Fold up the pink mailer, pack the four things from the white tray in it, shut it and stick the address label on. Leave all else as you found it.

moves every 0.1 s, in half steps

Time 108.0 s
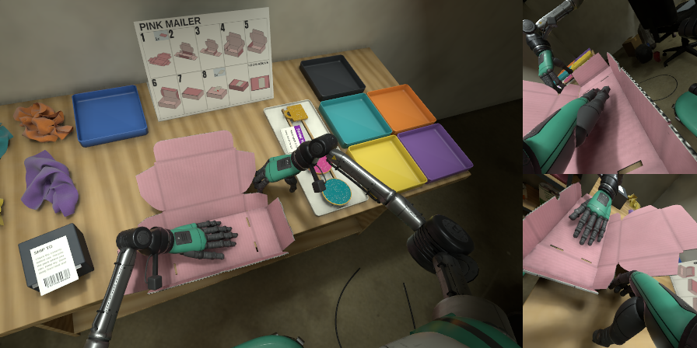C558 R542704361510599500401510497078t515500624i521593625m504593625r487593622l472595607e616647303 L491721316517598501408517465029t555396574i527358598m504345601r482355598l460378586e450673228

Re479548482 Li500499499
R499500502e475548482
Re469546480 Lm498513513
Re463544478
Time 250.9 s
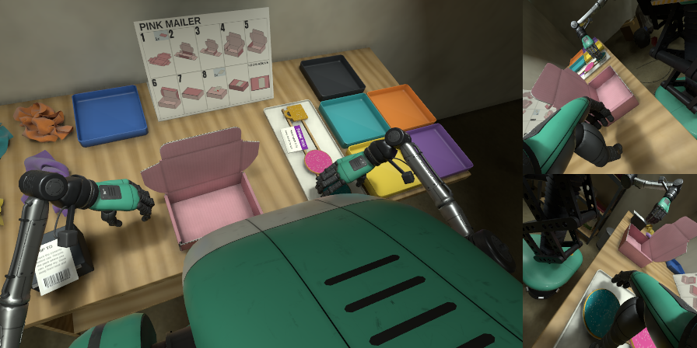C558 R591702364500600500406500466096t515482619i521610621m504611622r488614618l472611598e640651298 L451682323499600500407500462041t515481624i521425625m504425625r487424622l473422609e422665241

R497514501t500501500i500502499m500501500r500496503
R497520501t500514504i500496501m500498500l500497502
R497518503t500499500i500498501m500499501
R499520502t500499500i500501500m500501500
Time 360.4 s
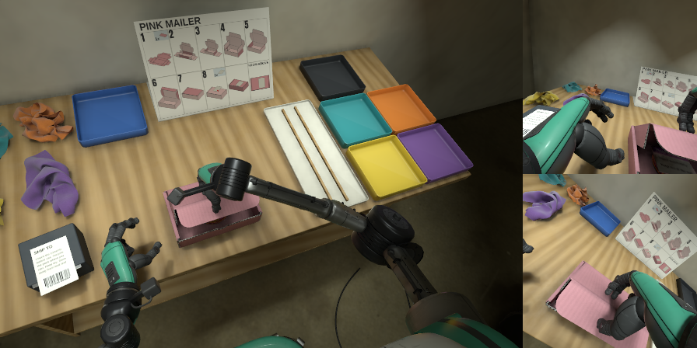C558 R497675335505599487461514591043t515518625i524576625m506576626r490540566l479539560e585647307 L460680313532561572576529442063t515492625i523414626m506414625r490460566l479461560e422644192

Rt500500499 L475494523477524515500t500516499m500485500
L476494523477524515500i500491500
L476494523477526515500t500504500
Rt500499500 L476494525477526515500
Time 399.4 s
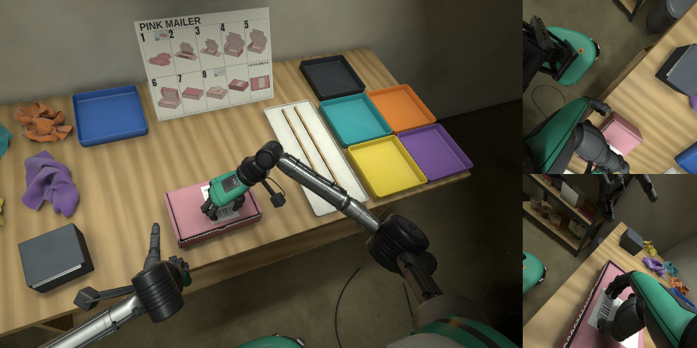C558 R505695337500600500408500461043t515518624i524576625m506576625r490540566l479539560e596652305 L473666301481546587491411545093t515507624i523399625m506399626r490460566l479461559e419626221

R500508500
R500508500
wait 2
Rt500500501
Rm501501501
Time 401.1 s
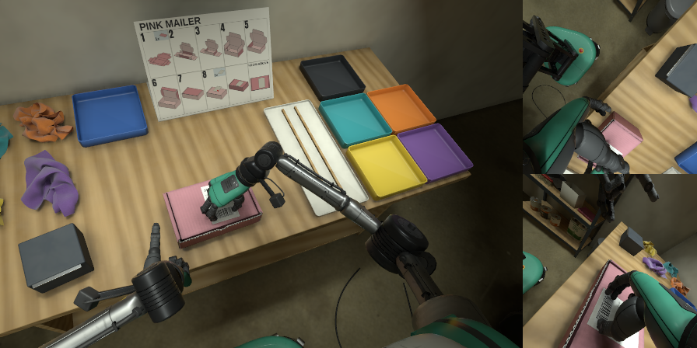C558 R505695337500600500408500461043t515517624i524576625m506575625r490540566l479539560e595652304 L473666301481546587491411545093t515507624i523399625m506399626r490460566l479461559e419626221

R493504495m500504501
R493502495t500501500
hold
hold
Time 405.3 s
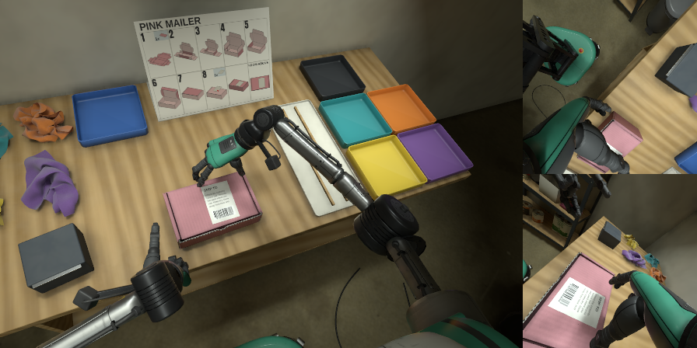C558 R503680355497600501404498473096t515489623i524605624m507605625r490540566l479539559e587641310 L473666301481546587491411545093t515507624i523399625m506399626r490460566l479461559e419625221

R560460482500530506500
R565470479500530506500
R570476479498530506500
R570478477498530506500
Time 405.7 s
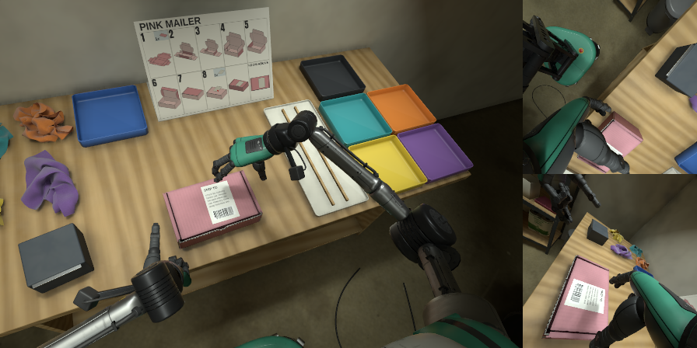C558 R515673351493600502400493494096t515488623i524606624m507606625r490540566l479539559e608644307 L473666301481546587491411545093t515507624i523399625m506399626r490460566l479461559e419625221

R570478477498530506500
R568476476499530508500
R568476476500530506500
R570476477500532506500
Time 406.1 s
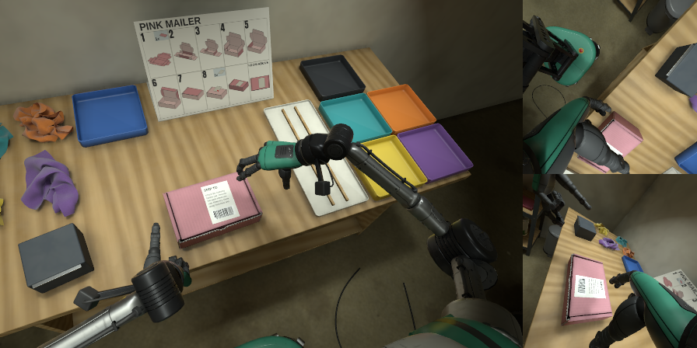C558 R530668347489599504402488516096t515488623i524606624m507606625r490540566l479539559e627643300 L473666301481546587491411545093t515507624i523399625m506399626r490460566l479461559e419625221

R572476478498532506500
R572476479498530506500
R572474479500530506500
R565476479500528506500
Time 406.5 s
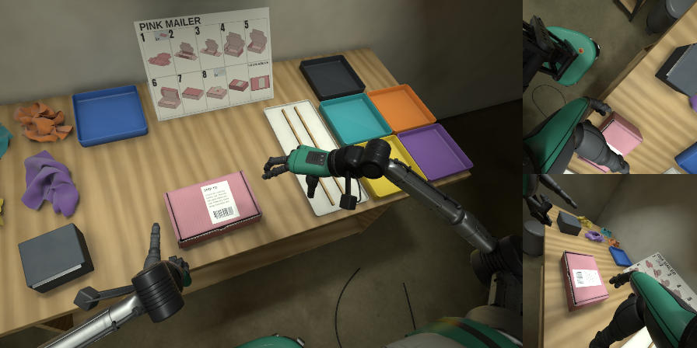C558 R544663342485599507409484538096t515488623i524606624m507606625r490540566l479539559e644636289 L473666301481546587491411545093t515507624i523399625m506399626r490460566l479461559e419625221

R542484485499518504500
hold
hold
hold
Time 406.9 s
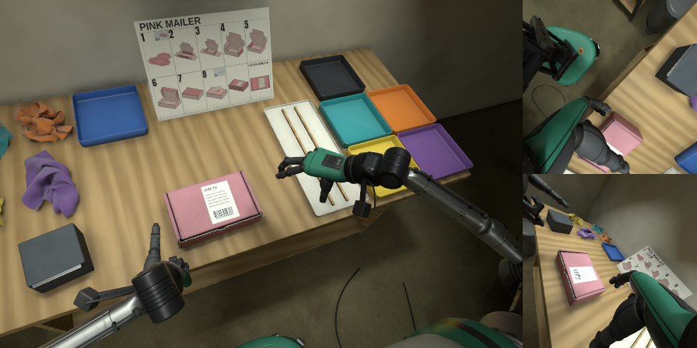C558 R549661341484598508412482545096t515488623i524606624m507606625r490540566l479539559e650631284 L473666300481546587491411545093t515507624i523399625m506399626r490460566l479461559e419625221

hold
hold
hold
hold
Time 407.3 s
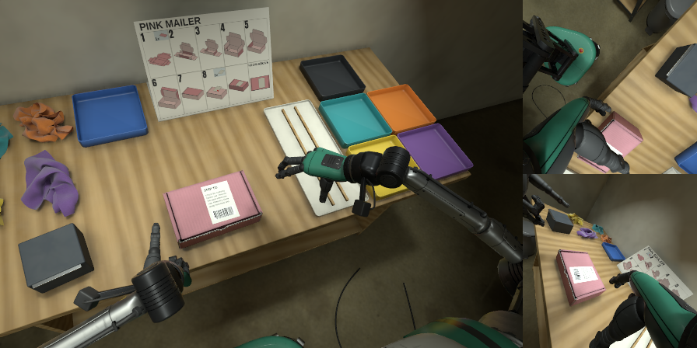C558 R549661341484598508412482545096t515488623i524606624m507606625r490540566l479539559e649632285 L473666301481546587491411545093t515507624i523399625m506399626r490460566l479461559e419625221

R500500500
hold
hold
hold
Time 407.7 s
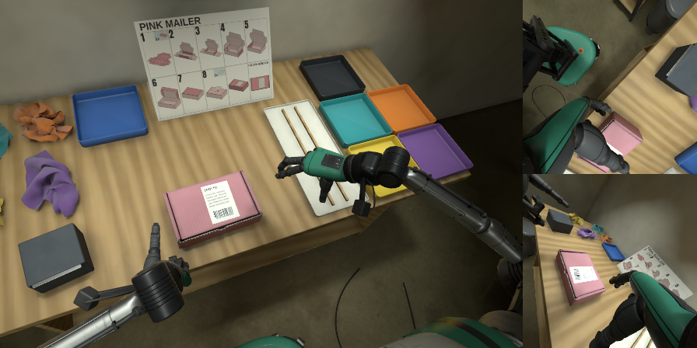C558 R549661341484598508412482545096t515488623i524606624m507606625r490540566l479539559e649632285 L473666301481546587491411545093t515507624i523399625m506399626r490460566l479461559e419625221

hold
hold
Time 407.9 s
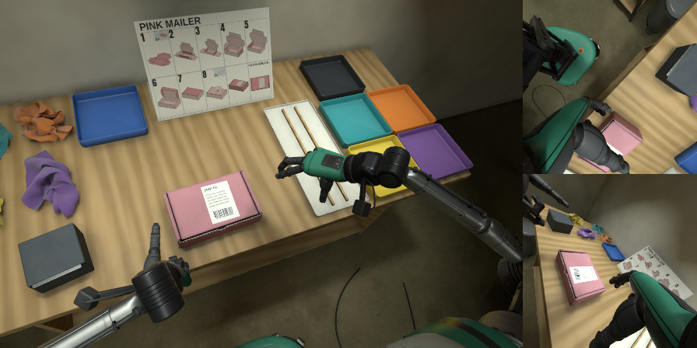C558 R549661341484598508412482545096t515488623i524606624m507606625r490540566l479539559e649632285 L473666301481546587491411545093t515507624i523399625m506399626r490460566l479461559e419625221

hold
hold
hold
hold
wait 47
done
